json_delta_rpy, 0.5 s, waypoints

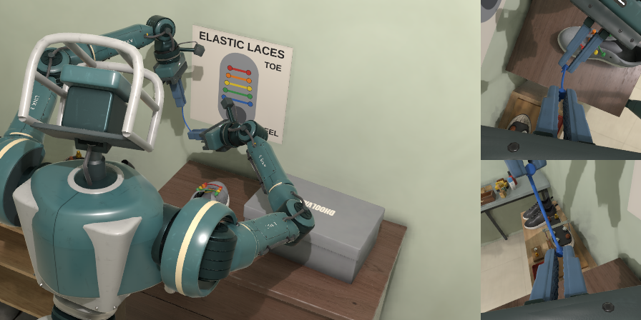R 595 89 202, 19 91 -37, 98 -21 0, 8. L 596 135 292, 6 -27 -96, -98 -20 0, 8. Base. Camera -767 -612 1113, 78 32 -54, 42 -91 7

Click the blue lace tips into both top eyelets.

{"right": {"position": {"x": -10.3, "y": -43.6, "z": 44.6}, "rotation": {"roll": -16.3, "pitch": 3.3, "yaw": -1.7}}, "left": {"position": {"x": -16.5, "y": 8.6, "z": -61.3}, "rotation": {"roll": -34.8, "pitch": -6.5, "yaw": 9.3}, "grip": 0.05}}
